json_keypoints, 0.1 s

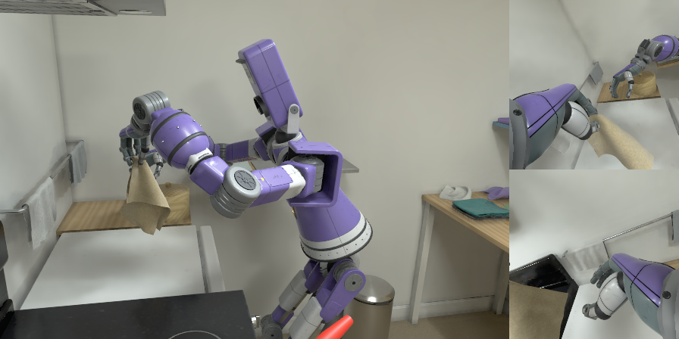R 538 -43 293, 12 84 -53, 99 -13 1, 43, tips 15 18 124, 21 76 125, 4 76 125, -13 76 122. L 527 146 400, 1 -21 -98, -58 79 -18, 0, tips 15 -44 121, 21 -57 125, 4 -55 124, -13 -53 122. Base. Camera 380 1310 724, -15 -95 -29, -99 15 2
{"right": {"points": [523.4, -144.3, 355.8, 506.4, -39.1, 292.3, 568.7, -47.3, 293.1], "thumb": [15.2, 17.9, 124.2], "index": [21.4, 75.9, 125.5], "middle": [3.9, 75.8, 125.1], "ring": [-12.9, 76.2, 121.7]}, "left": {"points": [525.4, 171.8, 517.4, 521.3, 154.3, 398.3, 533.0, 138.5, 401.9], "thumb": [15.3, -44.3, 121.5], "index": [21.3, -57.1, 125.3], "middle": [4.1, -55.3, 123.6], "ring": [-13.0, -52.9, 122.0]}, "base": [0.0, 0.0, 0.000]}

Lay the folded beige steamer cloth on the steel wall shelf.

{"right": {"points": [527.4, -149.1, 336.2, 501.3, -41.5, 279.7, 565.5, -45.0, 280.1], "thumb": [15.3, 17.9, 124.2], "index": [21.4, 76.0, 125.5], "middle": [3.9, 76.8, 125.1], "ring": [-12.8, 76.4, 121.7]}, "left": {"points": [526.2, 170.6, 522.1, 522.2, 154.3, 402.8, 532.9, 137.8, 406.4], "thumb": [16.5, -52.3, 118.6], "index": [20.5, -47.9, 121.9], "middle": [4.3, -54.2, 122.7]}, "base": [0.0, -0.3, 0.000]}
